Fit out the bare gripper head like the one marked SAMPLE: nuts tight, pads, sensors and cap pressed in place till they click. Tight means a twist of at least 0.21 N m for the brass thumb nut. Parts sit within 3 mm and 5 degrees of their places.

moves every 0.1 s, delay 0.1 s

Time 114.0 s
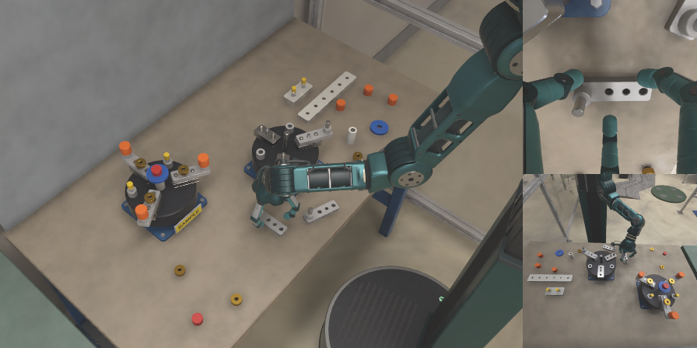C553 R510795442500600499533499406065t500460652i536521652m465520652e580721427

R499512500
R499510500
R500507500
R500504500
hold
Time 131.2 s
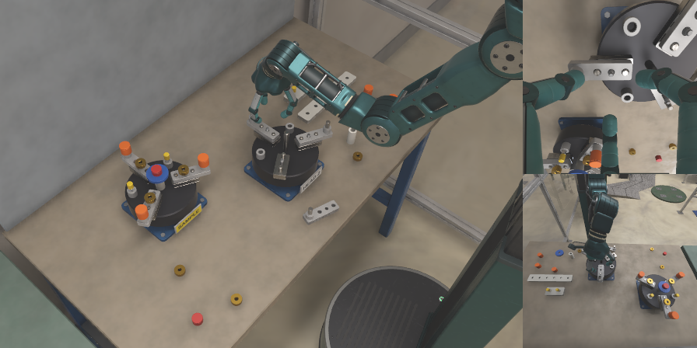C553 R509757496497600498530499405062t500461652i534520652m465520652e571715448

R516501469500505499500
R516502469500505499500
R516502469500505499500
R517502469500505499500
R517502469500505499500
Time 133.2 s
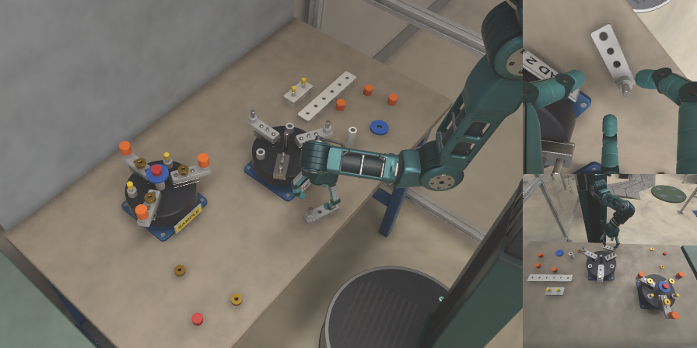C553 R540784449499600500454500411062t500461652i534520652m465520652e598725428

R502510499
R501507500500502500500
R500504500
hold
hold
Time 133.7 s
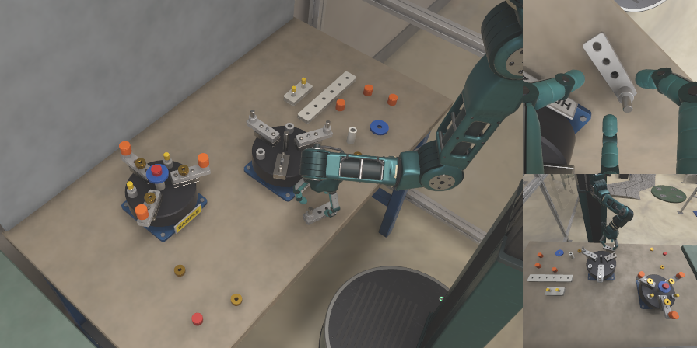C553 R541789449500600501449500414062t500461652i534520652m465520652e598725428

R500500500
hold
R500503501
R500506501
R500508501
R500510501
R501512501
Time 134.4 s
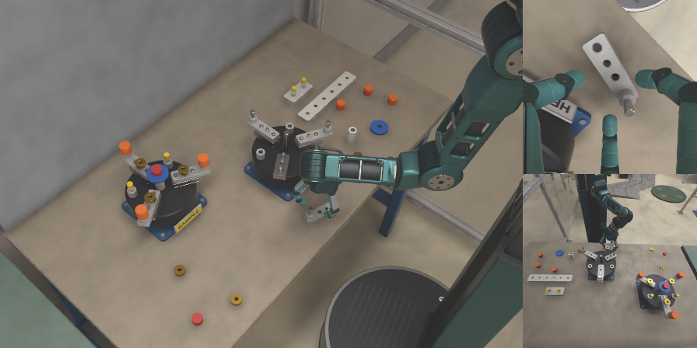C553 R541791449500600501449500414062t500461652i534520652m465520652e598725428

R501513500
R501513500
R500511500
R499509500
R499507500
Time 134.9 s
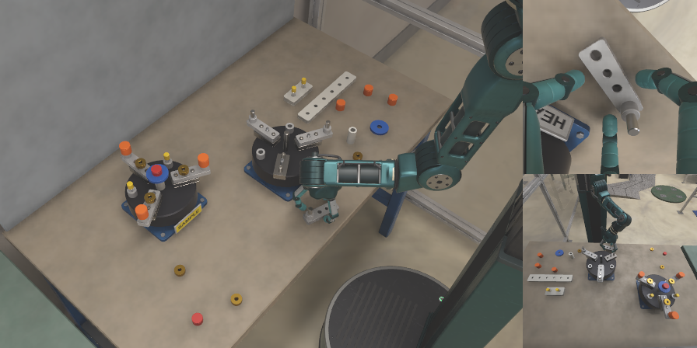C553 R542798449500600501449500414062t500461652i534520652m465520652e597725428

R500504500
hold
hold
Rt500504500i496498500m504498500
hold
Rt500505500m504498500
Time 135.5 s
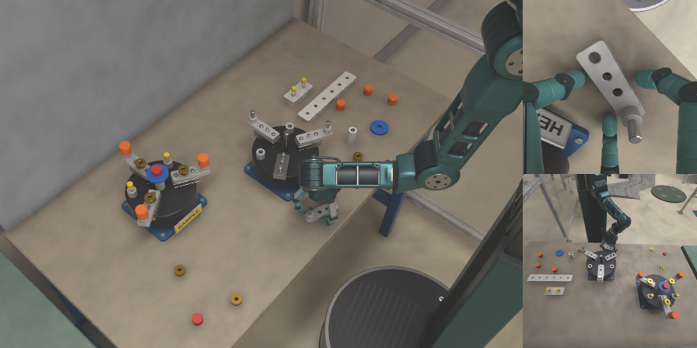C553 R541800449499600501449500414061t500462652i533519652m466520652e596725428

Rt500504500i497498500m504498500
Rt500504500i497498500m504498500
Rt500504500m504498500
Rt500504500i497498500m504498500
Rt500504500i497498500m504498500
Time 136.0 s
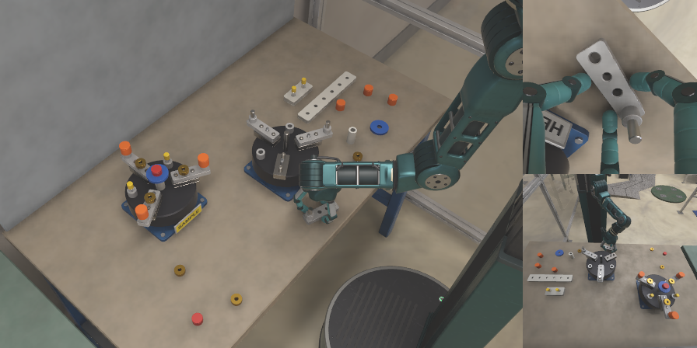C553 R541800449499600501449500414047t500469652i528516652m472516652e596725428

Rt500504500m504498500
Rt500504500i501501500m504498500
Rt500499500m504498500
Rm504498500
Rm504498500
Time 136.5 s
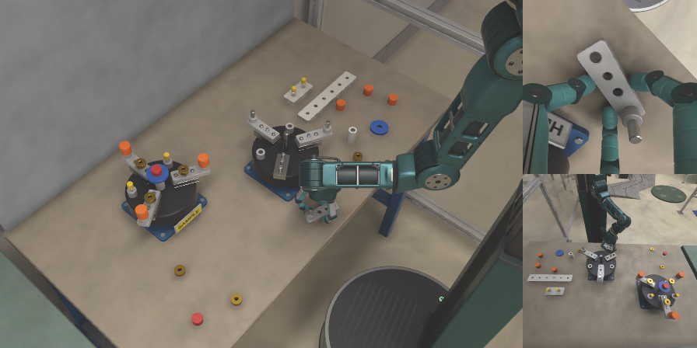C553 R541800449499600501449500414040t500473652i528516652m478513652e596725428

Rm504498500
Rt500504499i496498499m504498498
Rt500509497i490494497m509495495
Rt500513495i484491494m514492492
Ri484491494m514492493
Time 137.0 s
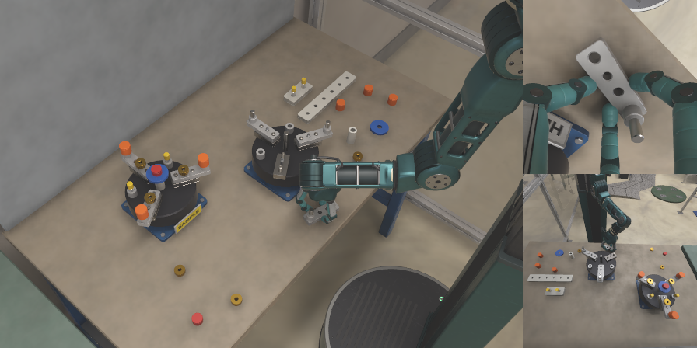C553 R541800449499600501449500414034t500476651i527516652m482510651e596725428

Rm512493494
hold
hold
hold
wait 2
R500497499
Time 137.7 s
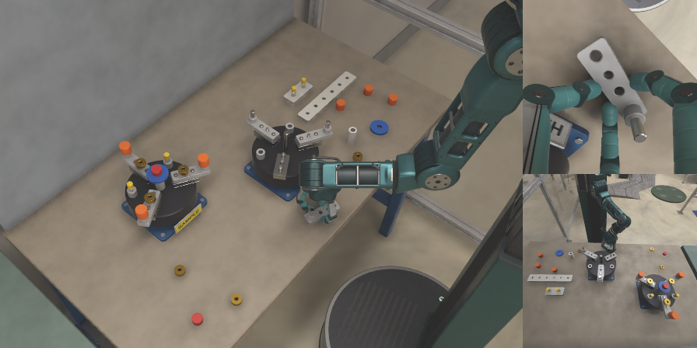C553 R541800449499600501449500414030t500481649i528516652m485509650e596725428

R500495499
R499492500
R499489500i483490493
R500487500
R500488500
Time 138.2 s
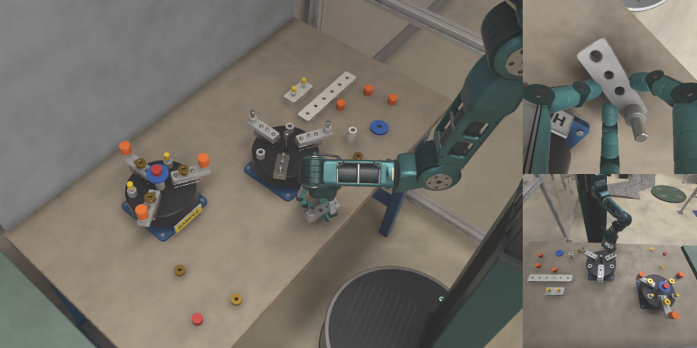C553 R541796449499600501449500414029t500481649i528516652m485509650e597725428

R500490500
R500493500
R500496500
hold
hold
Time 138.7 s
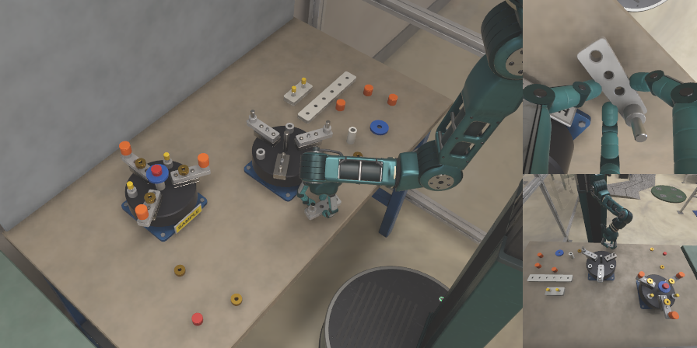C553 R541792449500600501449500414029t500481649i528516652m485509650e598725428

hold
R499498500499499500500
R499495500499498500500
R499493500500496500500
R499491501500495500500
R498488501500493500500
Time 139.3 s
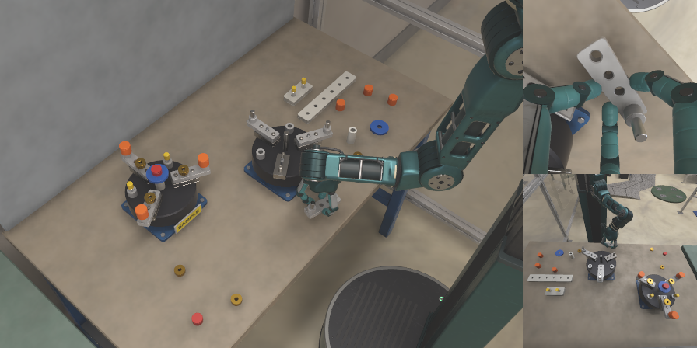C553 R541790449500600500452500412029t500481649i528516652m485509650e598725428

R498485501499491500500
R497481500499488500500
R497478501499486500500
R495478501499486500500
R492479502499486500500
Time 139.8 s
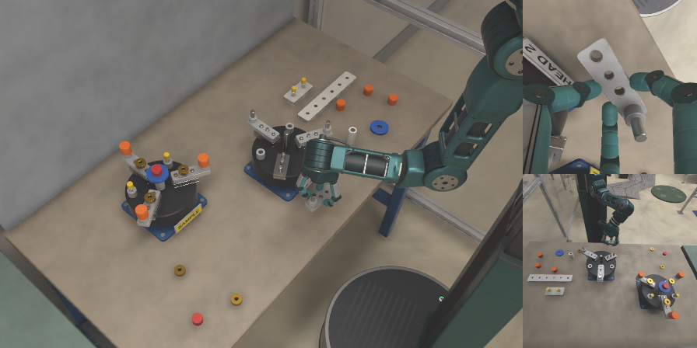C553 R539781449500600498471498404029t500481649i528516652m485509650e600726428

R490480503499486500500
R489481504498486500500
R488482504498486499500
R487484505499485499500
R486485507499486500500
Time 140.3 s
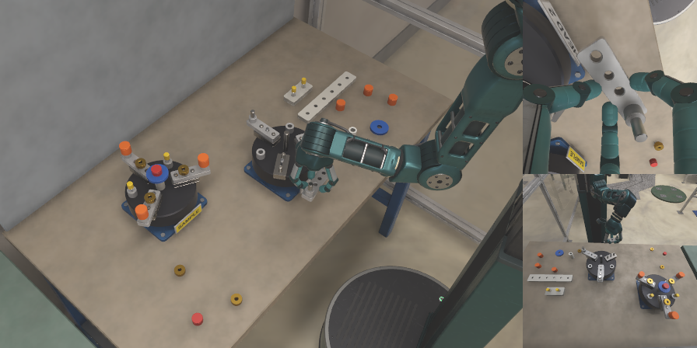C553 R534771451501600496497496400029t500481649i528516652m485509650e598725428

R484487508499486500500
R481489510499486500500
R479491513499487500500
R477496516499489500500
R477500517499492500500
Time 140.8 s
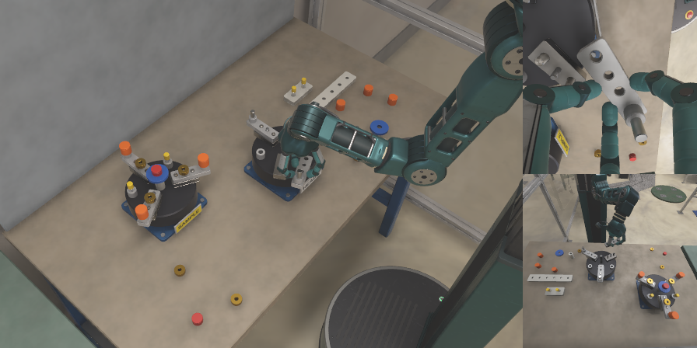C553 R524765456503600494522494403029t500481649i528516652m485509650e590724430

R479502516500494500500
R482502513500495500500
R487501510
R490501507500498501500
R492501505501498501500
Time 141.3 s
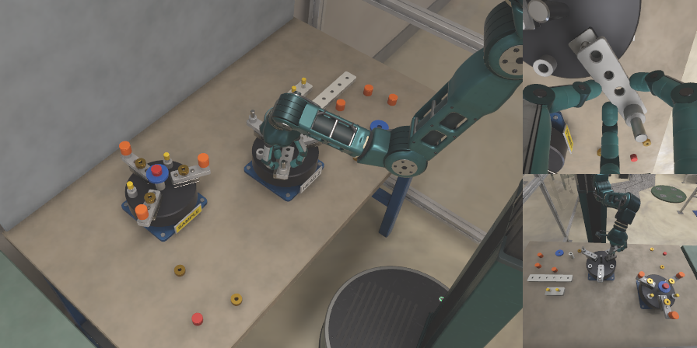C553 R515766463504600494530493405029t500481649i528516652m485509650e581721434

R494500504
R497499502500499500500
hold
hold
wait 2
R500501499
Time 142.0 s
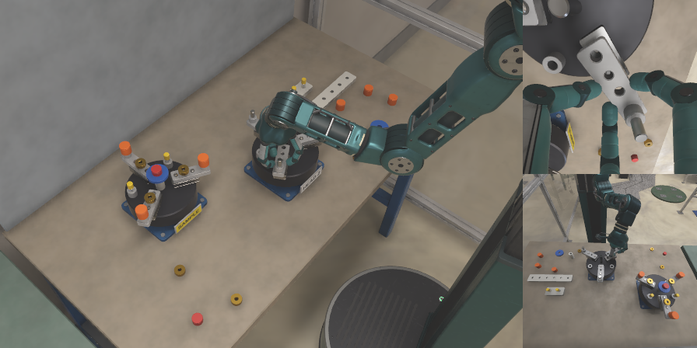C553 R513767465504600494533493406029t500481649i528516652m485509650e579721435

R500502499
R500502500
R500502501
hold
R500501500
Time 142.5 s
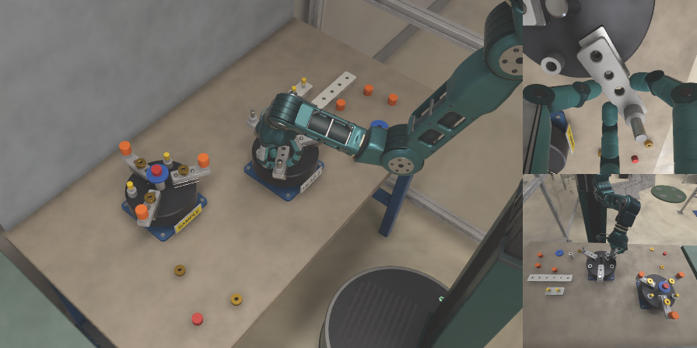C553 R513768465504600494532493406029t500481649i528516652m485509650e579721435

R500502500
hold
R501502500
R501502500
R501502500
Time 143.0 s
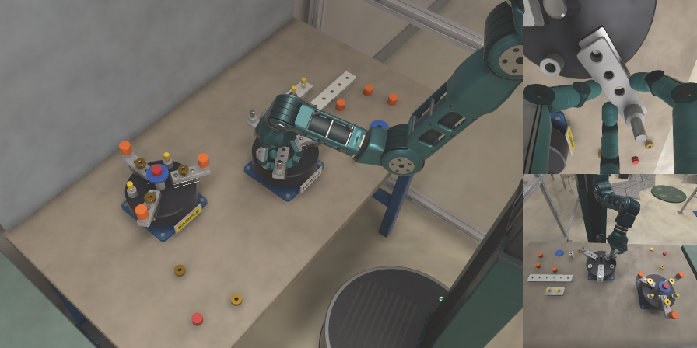C553 R513769465504600494532493406029t500481649i528516652m485509650e579721435

R500501500
R500502500
R500502500
R500502500
R500502500
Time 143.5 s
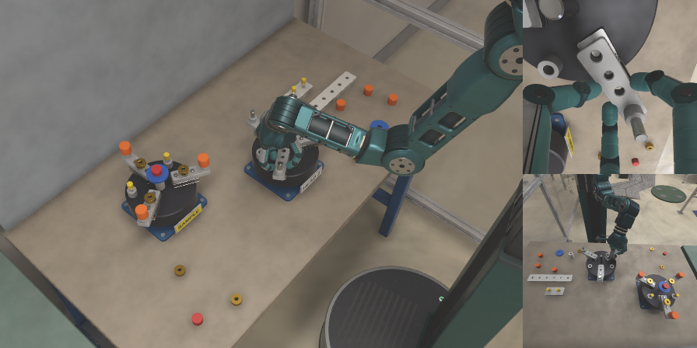C553 R513770465504600494532493406029t500481649i528516652m485509650e579721435

R500502500
R500502500
R500502500
R500502500
R500502499
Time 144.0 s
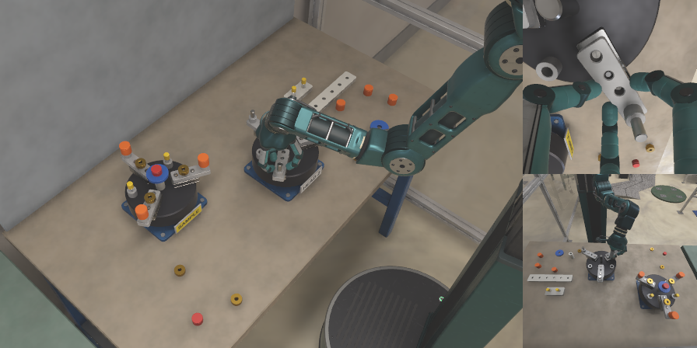C553 R513771465504600494533493406029t500481649i528516652m485509650e580721435

R500502499
hold
R500501500
R500502500
R500502499
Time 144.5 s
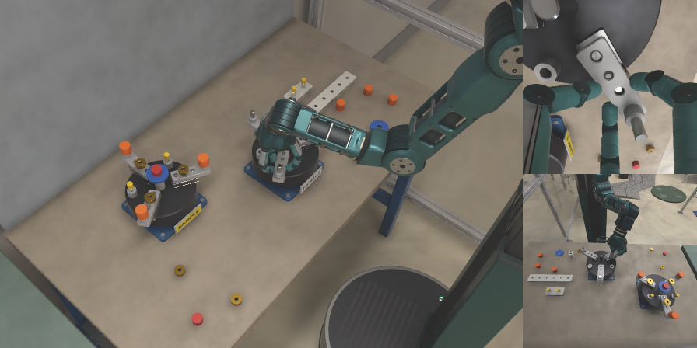C553 R513772465504600494532493406029t500481649i528516652m485509650e580721435

R500502499
R500502499
R501502500t500504499
R500502500
R500502500
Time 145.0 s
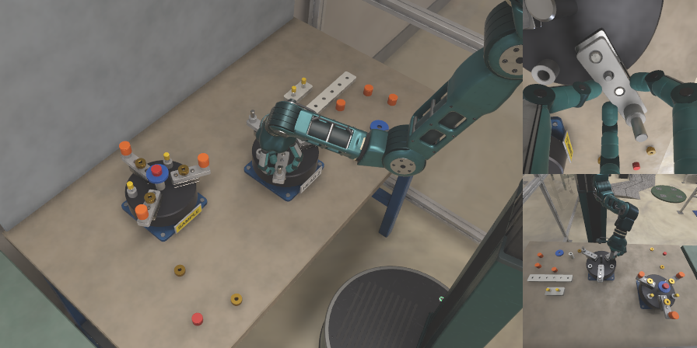C553 R513774465504600494533493406029t500481649i528516652m485509650e580721434

R500502500
R500502500
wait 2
Rt500503499i487493496m507496497
Rt500501500i496497499m502499499
Rt500499500i501500500m499500500
Rt500499500m499501500
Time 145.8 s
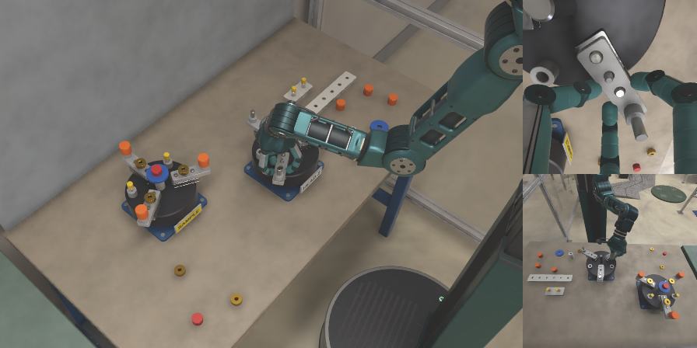C553 R513775465504600494533493406030t500481649i529517653m485509650e580721435

Rt500498500i501501500m498501500
Rt500497500i501501500m498501500
Rt500491501i504502500m492504501
Rt500483502i508505500m483510502
Ri506503500
R500500500t500491502i502501500m490506501
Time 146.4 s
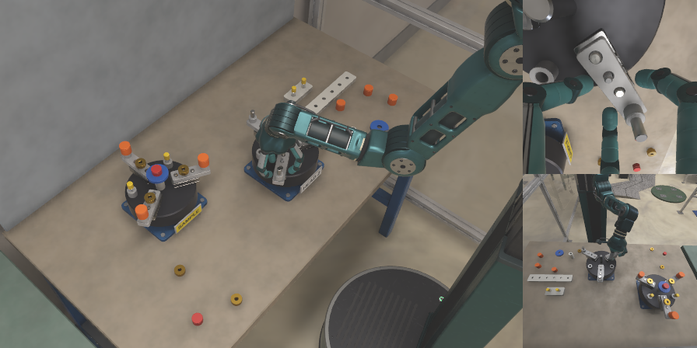C553 R513775464504600494532493406053t500468651i536521653m473515652e580721435

Ri499499500
Ri497498500
hold
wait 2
R500496500501500500500i499499500
R500492499
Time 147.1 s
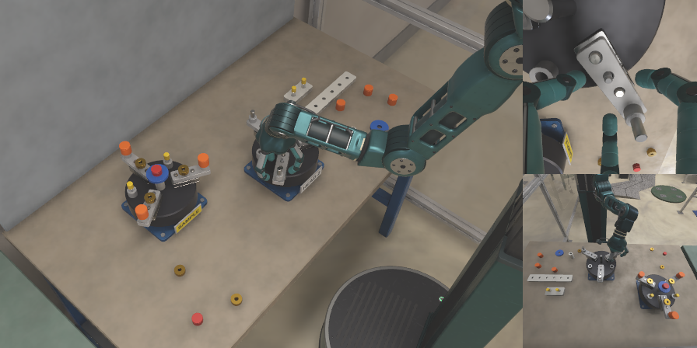C553 R513775464504600494532493406060t500462652i534520653m467519652e580721435

R500487499501500501500
R500484499501500501500
R500480498501499501500
R499478495502499501500
R498478490502498501500
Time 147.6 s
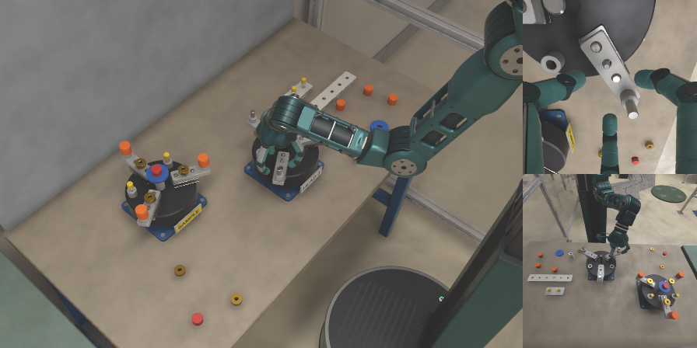C553 R513766464502600497533496406060t500462652i533519653m467519652e580721434

R497480486502497501500
R498483486501496501500
R499486488501497501500
R499490491501498501500
R499493495501498501500
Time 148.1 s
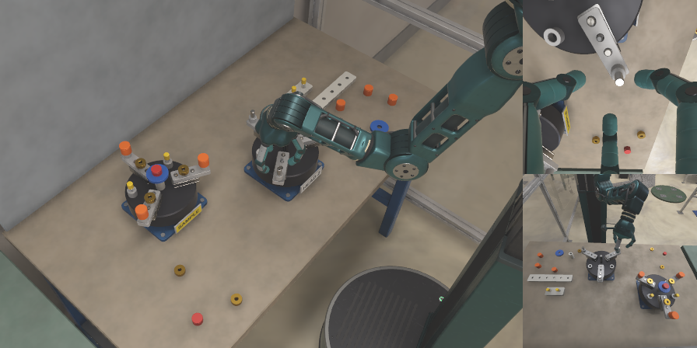C553 R512757457500600500538500407060t500462652i533519653m467519652e580721432

R500496497500499500500
hold
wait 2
Rt500497501i502501500m498501501
Rt500486503i511507502m488507503
Rt500470503i526515503m474515503
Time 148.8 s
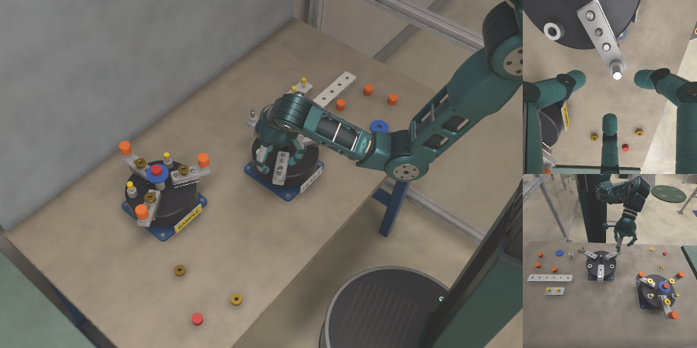C553 R512756456500600500539500408060t500462653i533519653m467519652e580721431

Rt500463500i533519500m467519500
Rt500470497i529517497m472516497
Rt500483497
Rt500491498
Ri502501499
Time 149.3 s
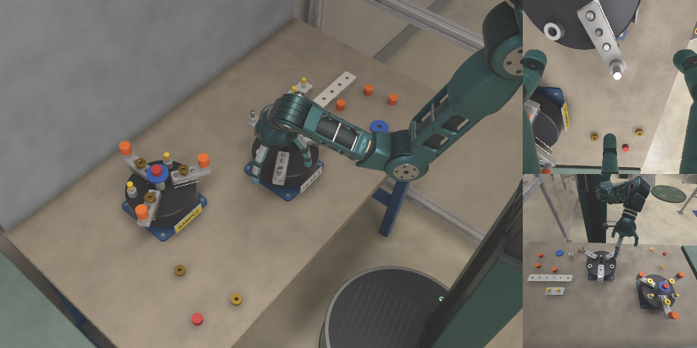C553 R512756456500600500539500408146t500419653i571541653m430541653e580721431

hold
Rt500510500i497498500m503498500
R498501497500499500500t500514500i492495500m508495500
R497501493500498500500i489494500m510494500
R496501489500498500500t500508500i490494500m510494500
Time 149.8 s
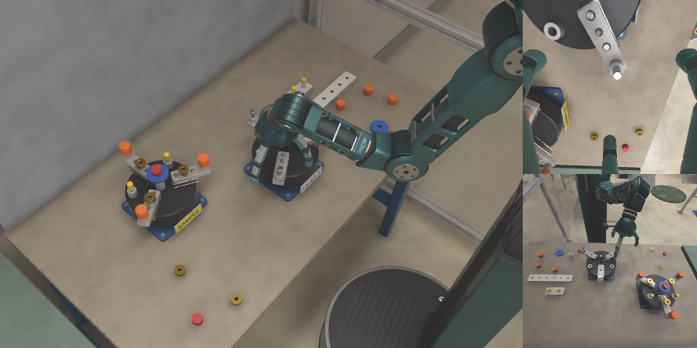C553 R511756456500600500539500408140t500424653i569540653m432539653e580721431

R496502486500497500500t500505500i490494500m510494500
R495503481500496500500t500505500i490494500m510494500
R493504475500495500500t500505500i490494500m510494500
R491505470500494500500t500506500i490494500m510494500
R489505467500493500500t500507500i490494500m510494500
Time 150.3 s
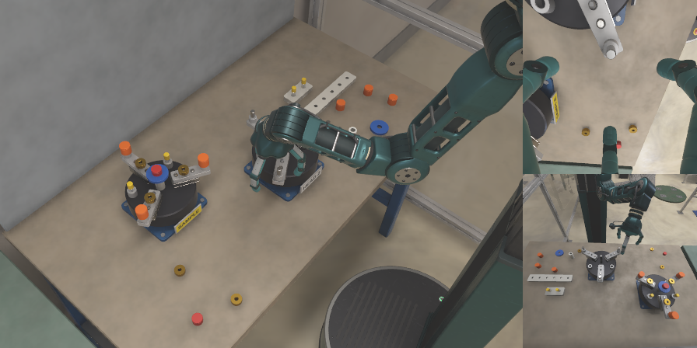C553 R509757447500600501545501411108t500434653i553530653m448530653e579721428

R488505466499493500500t500508500i490494500m510494500
R488505466499493500500t500509500i490494500m510494500
R489506465500493500500t500509500i490494500m510494500
R489506463500493500500t500509500i490494500m511494500
R490506463499493500500t500510500i489494500m511494500
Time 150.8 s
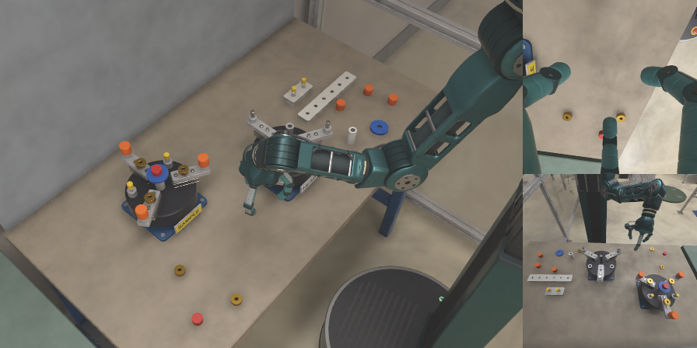C553 R503760429500600501556501417077t500447653i538522653m462522653e576720423

R490505463499493500500t500512500i495497500m505497500
R489505464500493500500t500512500i495497500m505497500
R489505465500492501500t500513500i497498500
R489504465499492501500t500503499i495497499m506497499
R489504465499493500500t500501500i499499500m501499500
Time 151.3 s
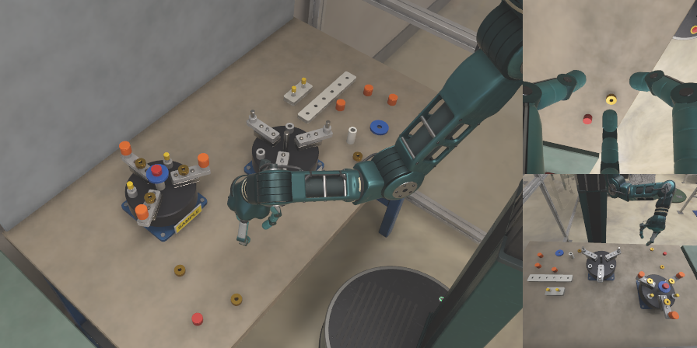C553 R497763410500600501567501425049t500464653i528516653m473516653e571717416

R489504465499493500500t500502500i499499500m501499500
R489504466500493500500t500508499i493496498m506497498
R490504469500494500500t500503500i501500500m499501500
R492504474500495500500t500501500
R495504481499496500500
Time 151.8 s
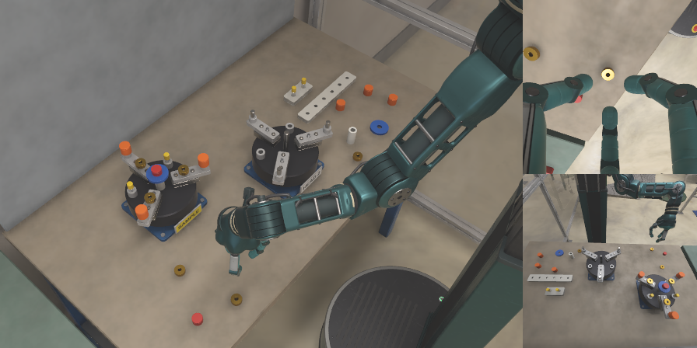C553 R492765392500600501576500435037t500471652i523513652m478513652e565712408

R496503486499497501500
R498501490
R498500493500499500500
R499500497500499500500
hold
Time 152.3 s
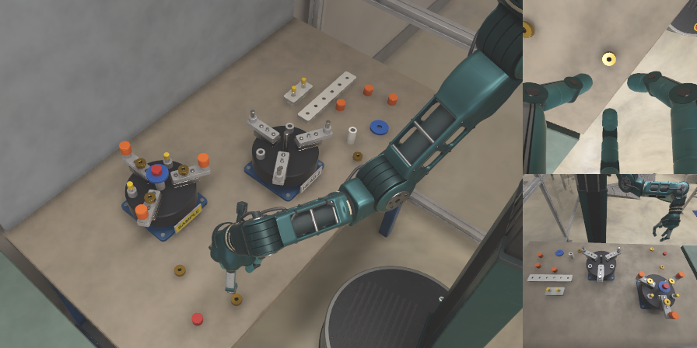C553 R490767385500600500579500438044t500470652i526515652m474515652e562709404

R500500500
hold
R500501500
R500506500e500506500
R500513500e500514500
R500521500e500520500
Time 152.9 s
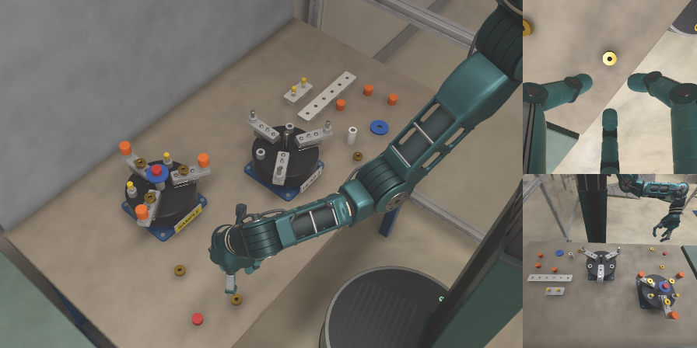C553 R489768384500600500579500439044t500470652i526515652m474515652e562710404

R500526500e500522500
R500527500e500522500
R500524500e500522500
R500521500e500522500
R500520500e500522500
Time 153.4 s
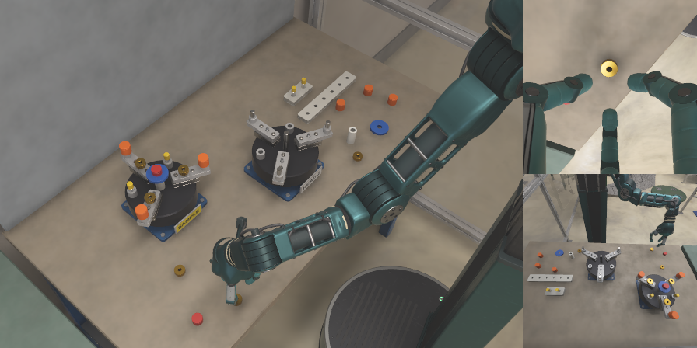C553 R489782384500600500579500439044t500470652i526515652m474515652e562721404

R500520500e500522500
R500517500e500522500
R500511500e500517500
hold
hold
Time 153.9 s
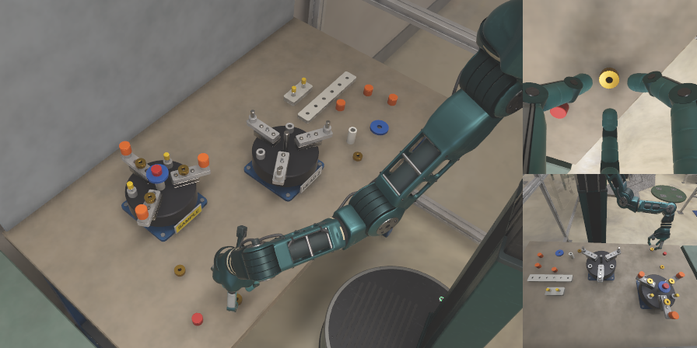C553 R489790384500600500579500439044t500470652i526515652m474515652e562732404

hold
hold
hold
R500503500
R500507500
R500511500
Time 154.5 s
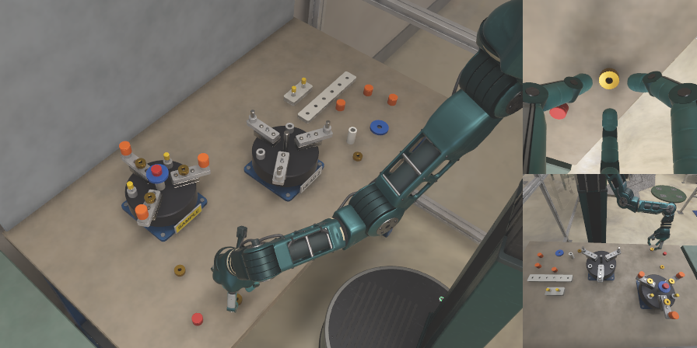C553 R489790384500600500579500439044t500470652i526515652m474515652e562732404

R500513501
R500514500
R500515500
R500513499
R500509499
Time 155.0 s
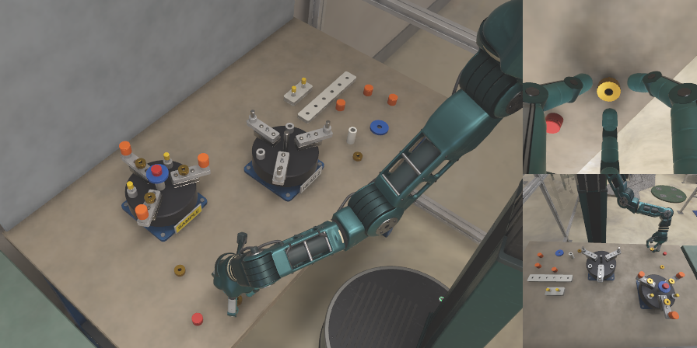C553 R489798384500600500579500439044t500470652i526515652m474515652e562732403

R500505500
hold
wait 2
Rt500503500i498499500m502499500
Rt500505500i496498500m504498500
Rt500505500
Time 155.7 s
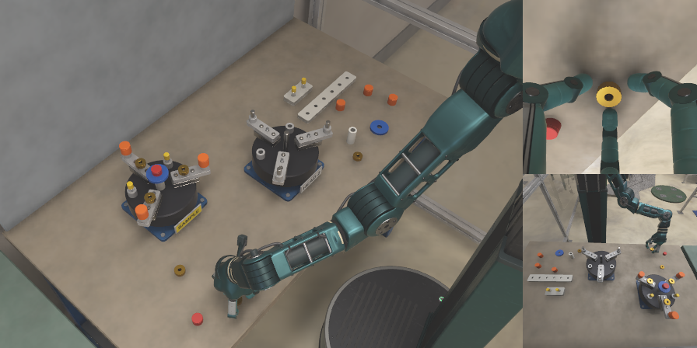C553 R489800384500600500579500439043t500470652i526515652m474515652e561731403

Rt500505500i496498500m504498500
Rt500505500i496498500m504498500
Rt500505500i496498500m504498500
Rt500505500i496498500m504497500
Rt500505500i496498500m504497500
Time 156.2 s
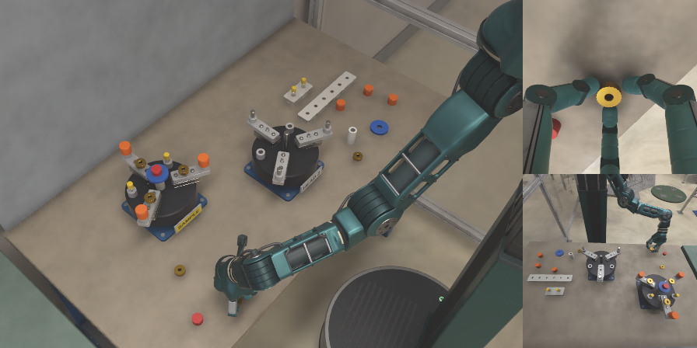C553 R489800384500600500579500439029t500478653i520512652m480512652e561731403

Rt500500499i496498500m501500500
Rt500499499i498499500
Rt500507497i494497497m508496496
Rt500512496i489494494m514492493
hold
hold
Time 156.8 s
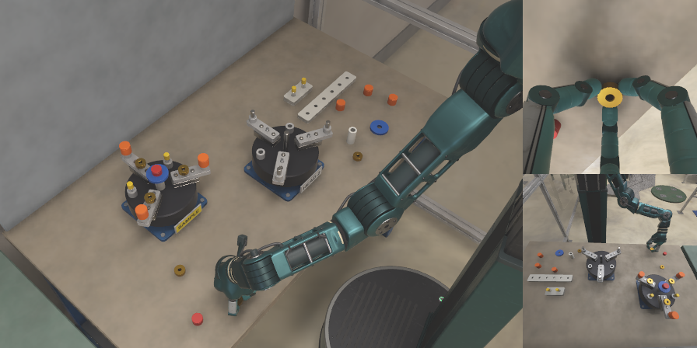C553 R489800384500600500579500439023t500481652i517510652m482511652e561731403

hold
R500497500
R500491500e500491500
R500483500e500482500
R500476499e500477500
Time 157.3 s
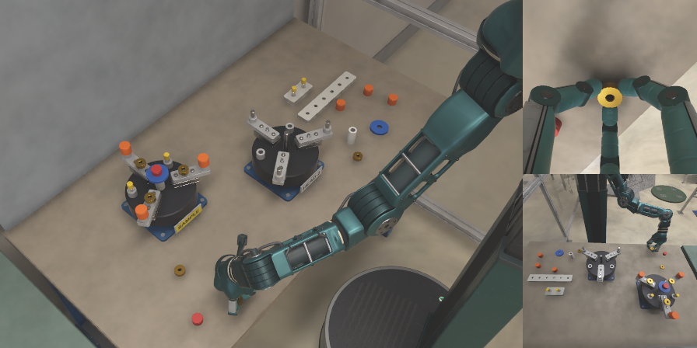C553 R490798384500600500579500439023t500481652i517510652m482510652e562730403

R501473500e501479500
R501474500e501479500
R500480500e499478500
R500489500e498480499
Rt500511495i488493494m514491493
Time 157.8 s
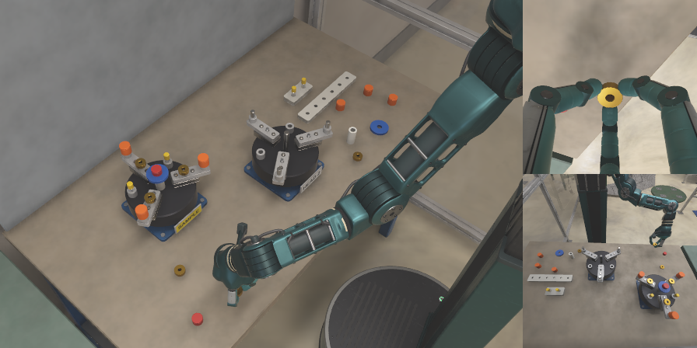C553 R490785384500600500579500439023t500481652i517510652m482510652e562719403

Rt500513494i486492493m515490492
Rt500514494i485491492m517489491
Rm517489491
Rm517489491
R501498502m517489491
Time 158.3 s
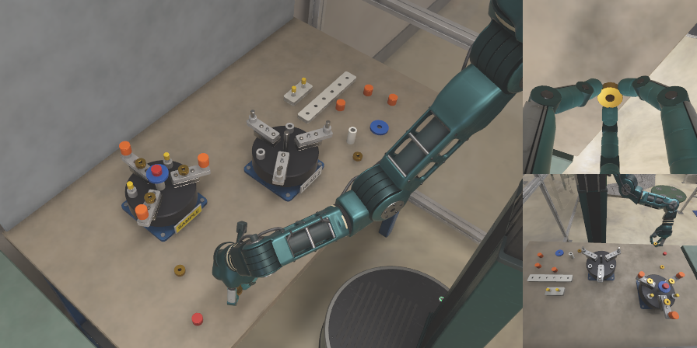C553 R489785384500600500579500439022t500482652i517510652m482510652e561716403

R502497504500501500500
R503496507500502500500
R504495510500502500500
R506492513500503500500
R507489517500504500500t500510496i490494495m512492494
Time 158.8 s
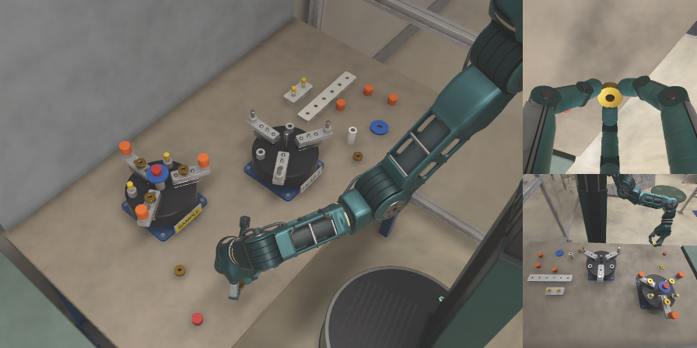C553 R491783387500600500577500437022t500482652i517510652m482510652e563718405

R509487522500506500500m512492494
R511484526500507499500m512492494
R513482529500507499500t500511495i489494494m512491494
R514482530500507500500t500512494i487493493m514490492
R514482531500507500500t500513494i486492493m516489492
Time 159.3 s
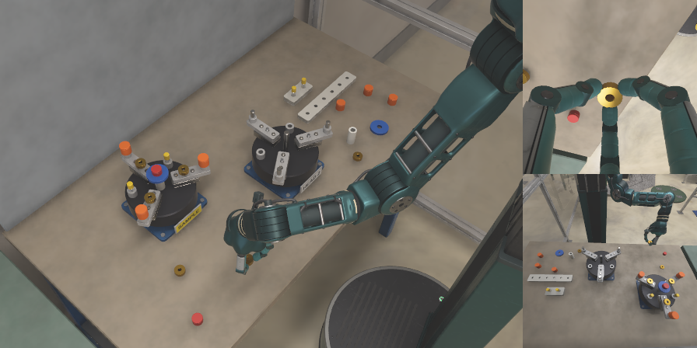C553 R496775400500600500570500428022t500481653i517510652m482510652e569723411

R513482529500507499500t500514494i485492492m516489491
R513482529501507499500m516489491
R513484532501508499500m516489491
R512486534500508500500m516488491
R512488534500509500500m516488491
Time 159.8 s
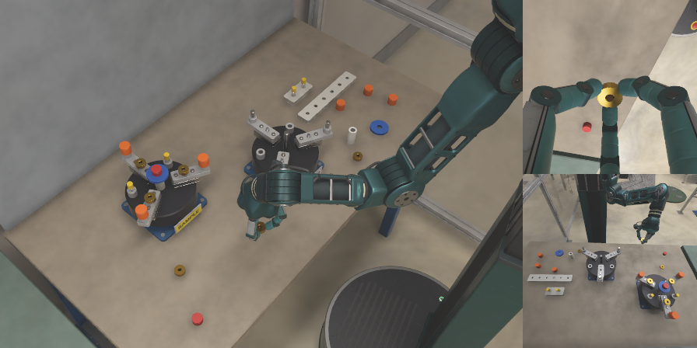C553 R503766416500600500559500419022t500482653i516509652m482510652e575727418

R512489534501509500500m516488491
R511490536501510499500m516488491
R509492536500510499500m516488491
R508494535500510500500m516488491
R509495535500510500500m516488491
